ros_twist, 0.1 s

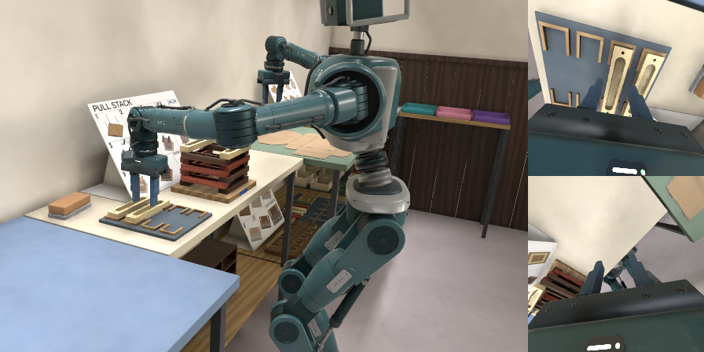R 292 -333 232, 1 -1 -100, -79 -62 0, 45. L 537 280 56, 0 0 -100, 96 -26 0, 45. Base. Camera 108 1356 493, 11 -95 -30, -99 -13 6

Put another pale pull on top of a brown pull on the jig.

right_twist: {linear: {x: 0.000, y: 0.000, z: 0.000}, angular: {x: 0.00, y: 0.00, z: 0.00}}
right_gripper: {position: 0.045}
left_twist: {linear: {x: -0.002, y: -0.005, z: -0.054}, angular: {x: 0.00, y: 0.00, z: 0.00}}
left_gripper: {position: 0.045}
cmd_vel: {linear: {x: 0.000, y: 0.000}, angular: {z: 0.00}}
